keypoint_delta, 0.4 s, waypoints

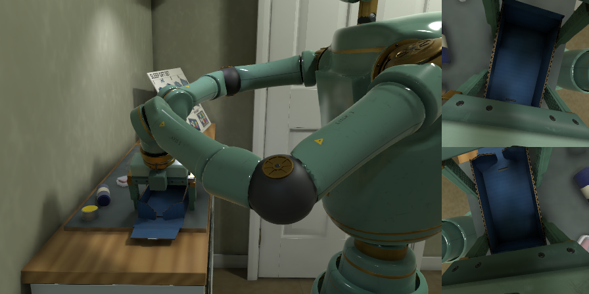R -115 322 800, -1 93 -38, -100 0 2, 95. L -117 324 716, 1 94 35, 100 0 -2, 108. Base. Camera 349, 0 26 96, 100 -1 0

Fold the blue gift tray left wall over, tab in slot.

R500505500495501501506501501 L498492474506496506497497509 B500500500
